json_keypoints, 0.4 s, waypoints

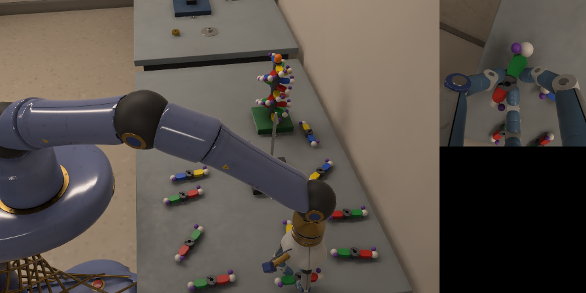R 616 -248 820, 0 0 -100, 8 100 0, 19, tips 0 -18 146, 15 9 145, -15 9 145. Base. Camera 380 -711 1675, 11 72 -69, 99 -15 0
{"arm": {"points": [616.5, -248.0, 940.1, 614.9, -267.1, 820.0, 618.0, -228.1, 820.1], "thumb": [0.0, -18.2, 145.7], "index": [14.8, 8.9, 145.0], "middle": [-14.7, 9.0, 144.9]}, "base": [0.0, 0.0, 0.000]}

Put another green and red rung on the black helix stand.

{"arm": {"points": [619.3, -166.4, 1070.7, 617.2, -180.0, 950.8, 622.3, -155.4, 950.5], "thumb": [0.0, -10.6, 142.3], "index": [14.4, 5.3, 143.5], "middle": [-13.0, 4.1, 143.4]}, "base": [0.0, 0.1, 0.000]}
